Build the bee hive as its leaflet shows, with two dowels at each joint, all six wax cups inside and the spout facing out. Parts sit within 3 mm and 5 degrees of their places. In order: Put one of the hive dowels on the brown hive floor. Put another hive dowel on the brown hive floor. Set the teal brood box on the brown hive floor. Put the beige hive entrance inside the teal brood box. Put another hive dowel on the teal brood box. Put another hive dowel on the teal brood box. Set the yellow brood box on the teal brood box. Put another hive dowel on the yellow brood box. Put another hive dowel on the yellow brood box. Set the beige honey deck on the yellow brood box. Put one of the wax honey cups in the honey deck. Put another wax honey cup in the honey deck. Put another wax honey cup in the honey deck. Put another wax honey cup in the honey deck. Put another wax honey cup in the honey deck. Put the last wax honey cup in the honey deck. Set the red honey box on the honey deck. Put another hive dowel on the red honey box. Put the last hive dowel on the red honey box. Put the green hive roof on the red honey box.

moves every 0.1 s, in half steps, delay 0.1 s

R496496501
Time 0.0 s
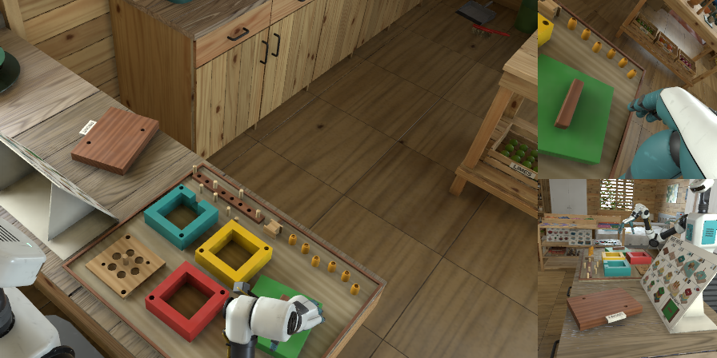C547 R538779396500600500566501575096t515488623i521606624m504606625r487607622l472604602e505796336

hold
Ri501500500r500489501l500498501
R498496501i502500500m501500500r500458494l502476507
Ri502500500m502500500r502437467l506446496
Rr503449447l507439468
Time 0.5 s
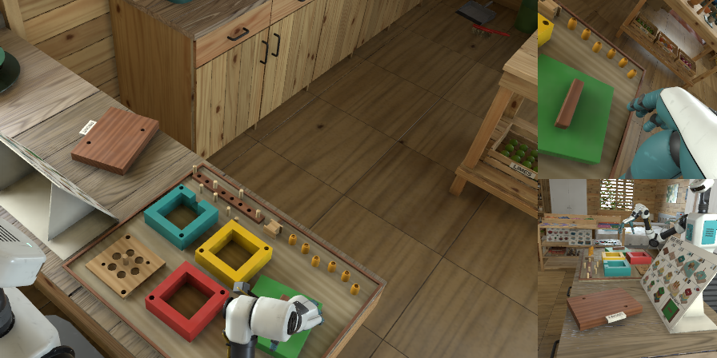C547 R538779396500600499566501575096t515488623i522605624m504606625r487577620l473589608e505795336

Rr502477457l505461455
Rl501489465
Rr500500496l500500486
Rr500500498l501500497
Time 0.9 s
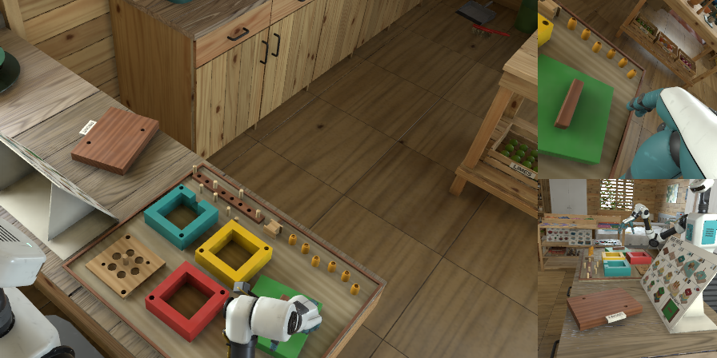C547 R538779396500600499566501575096t515488623i523606624m506606625r490540571l478538564e505795336

R496492501r500500498l501500498
R496482501r500500498e500484493
R497468500r500500498l500500498e497470492
R497454500502500499500r500500498e494458492
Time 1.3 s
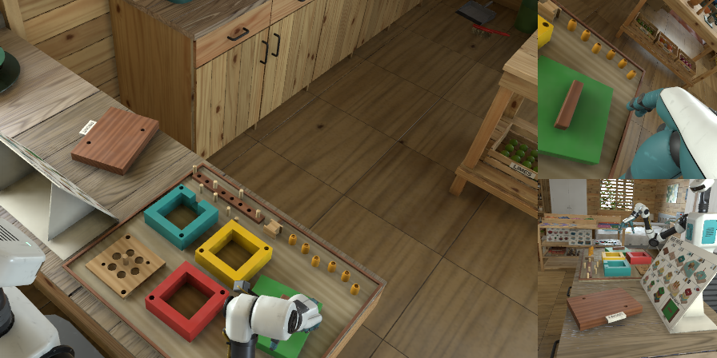C547 R538777396500600500566501575096t515488623i523606624m506606625r490539569l479538562e505795337

R494448499l500500499e495454496
R497444500l500501499e497452502
R498448501r500501499e497454502
R498456501e493458498
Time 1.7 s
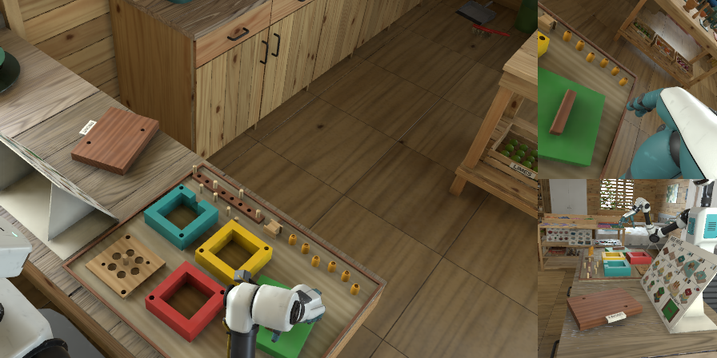C547 R538766395500600500566500575096t515488623i523606624m506606625r490539567l479539560e504785338

R497452500e495456494
R496448501502500499500e495452494
R494446499e497452492
R494448499e499452491
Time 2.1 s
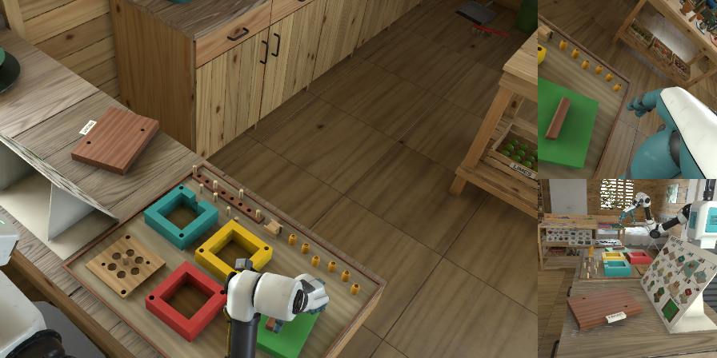C547 R538756395500600501566499575096t515488623i523606624m506606625r490540566l479539560e503776339

R496446498500500497500e500450490
R496444501e500450490
R496444501502500499500e500450490
R496448501e500452490
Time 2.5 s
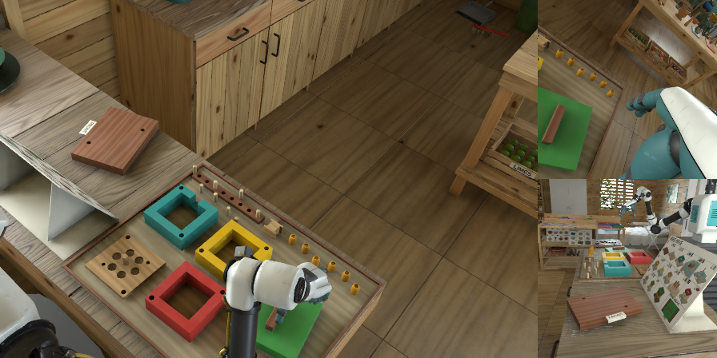C547 R538745395501600502566498575096t515488623i523606624m506606625r490540566l479539560e502766339

R496454501e501454487
R496460501e498458484
R497472500e497468480
R497486500e498482484
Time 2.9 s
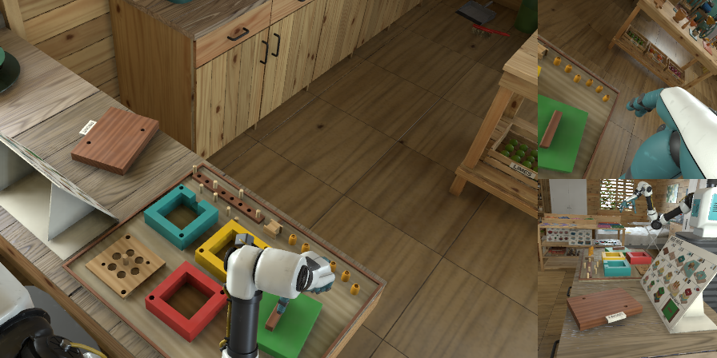C547 R537736395501600502566498575096t515488623i523606624m506606625r490540566l479539560e502756339

hold
R497496502
hold
hold
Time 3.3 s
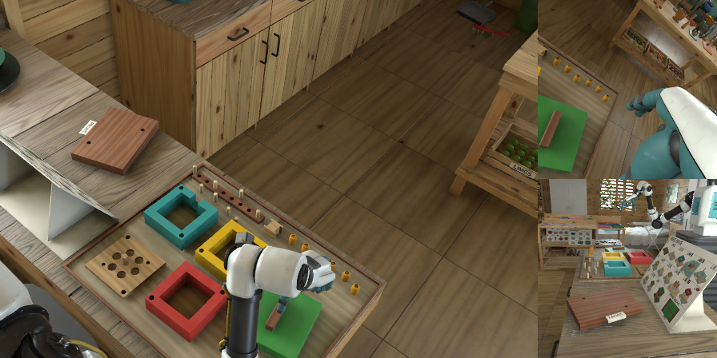C547 R537736394501600502566498575096t515488623i523606624m506606625r490540566l479539560e501755337

hold
hold
R499498506
R505502514503498500500
R511506525504496502500
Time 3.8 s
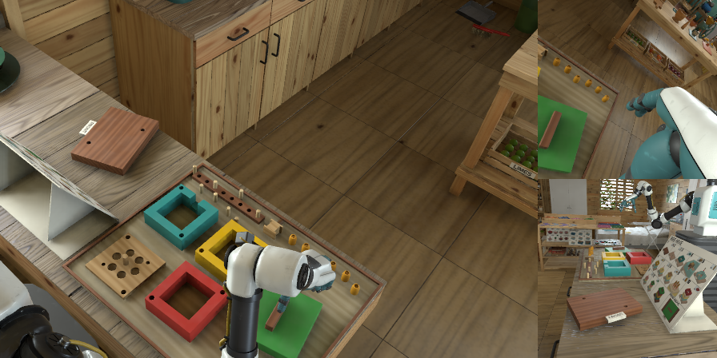C547 R538736395501600502566498575096t515488623i523606624m506606625r490540566l479539560e501755339

R514512537505494504500
R518518549508492504500
R520526562508490504500
R520534572506490505500
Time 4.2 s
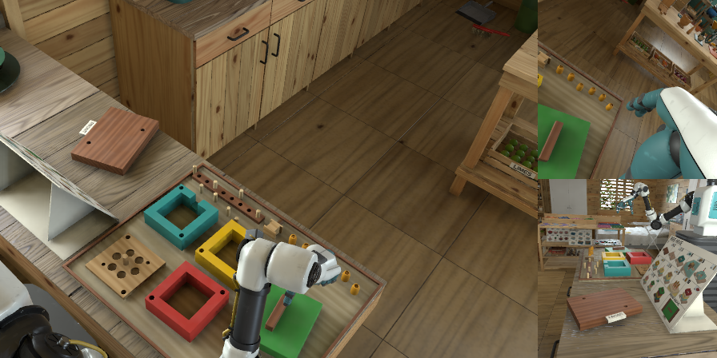C547 R541739402498600506563496578096t515488623i523606624m506606625r490540566l479539560e499756345

R517540581506488505500
R510546592505486504500
R502554600504482502500
R489558607503480500500
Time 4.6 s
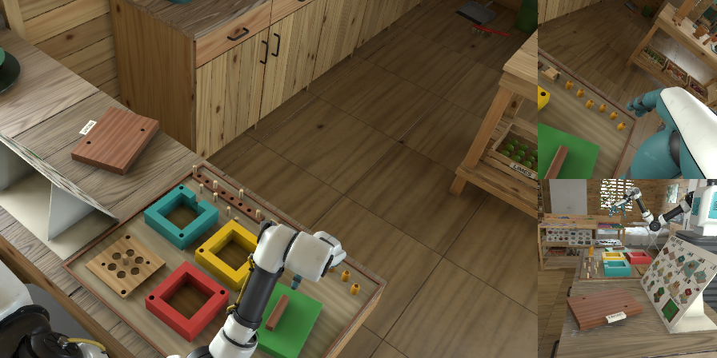C547 R545748419493599510556496583096t515488623i523606624m506606625r490540566l479539560e494758360

R477560614502478499500
R465562618499476498500
R450560618498474497500
R439558614496472495500
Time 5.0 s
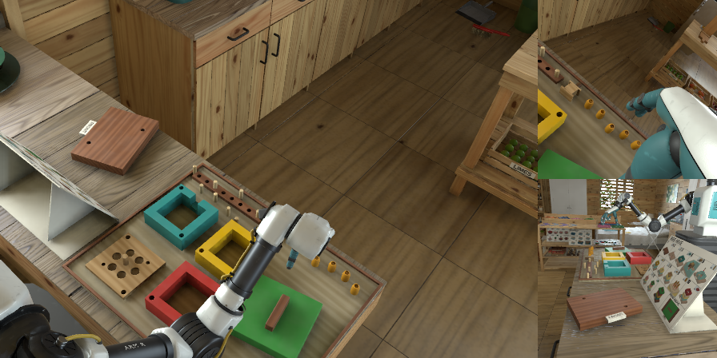C547 R542762442490599509542496591096t515488623i523606624m506606625r490540566l479539560e485757377

R431550605496472491500
R423546598496472491500
R423538588496474491500
R428530575496476491500
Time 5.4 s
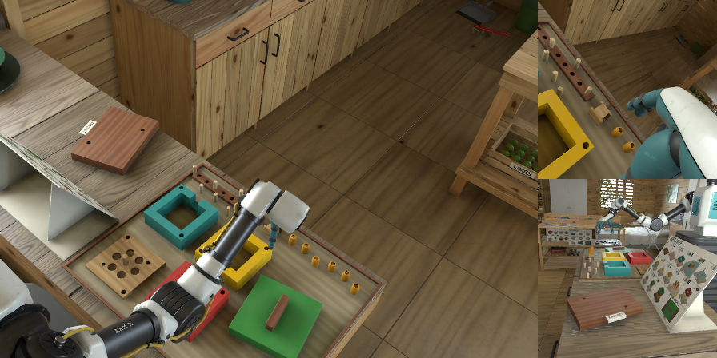C547 R529773465493600503522498597096t515488623i523606624m506606625r490540566l479539560e473754391

R433522561499478491500
R444518546499482491500
R459512532498486494500
R473504520498490497500
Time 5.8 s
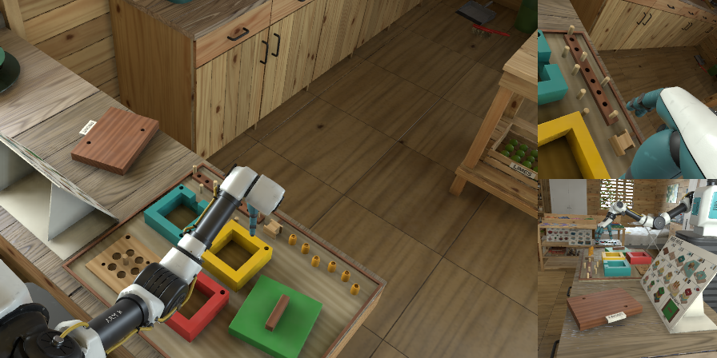C547 R516780478499600500506500600096t515488623i523606624m506606625r490540566l479539560e465750399

hold
hold
hold
hold
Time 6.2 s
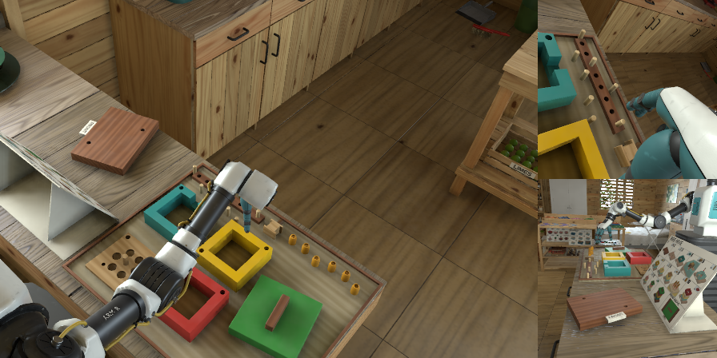C547 R513781481500600499502501600096t515488623i523606624m506606625r490540566l479539560e463749400

hold
R494494499
R493494500
hold
hold
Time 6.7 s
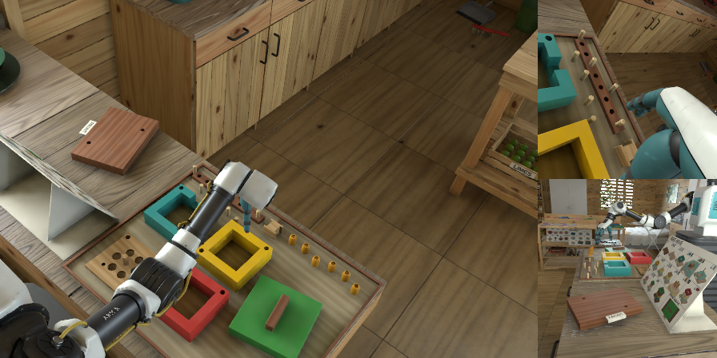C547 R513780481500600499502501600096t515488623i523606624m506606625r490540566l479539560e463749400

R501496494500502500500t500501500i500499500m500499500
R522498472502508499500t500512501i500485501m500488500
R544498445502514499500
R562498425500522500500t500514501i501487500m500488500
